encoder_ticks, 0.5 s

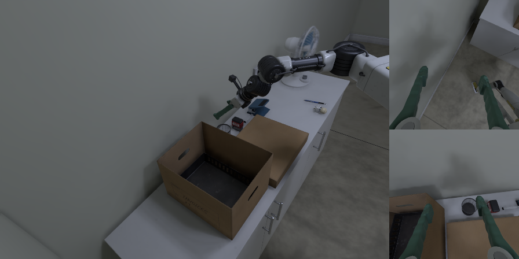R joints 131 81 -107 85 -57 -27 -51, 602 -796 298, 50 -46 -73, -68 -73 0, 105. L joints 43 133 21 139 -55 36 -44, 391 368 525, 40 -8 -91, -43 -90 -11, 124. Torso joints 479. Camera 748 120 1018, 1 -74 -67, -99 9 -11
3541,2971,826,3018,1403,1736,1472,105,2534,3562,2285,3627,1421,2452,1548,124,479

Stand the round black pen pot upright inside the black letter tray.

3442,2971,700,2955,1598,1778,1492,110,2533,3563,2285,3626,1421,2453,1547,124,479
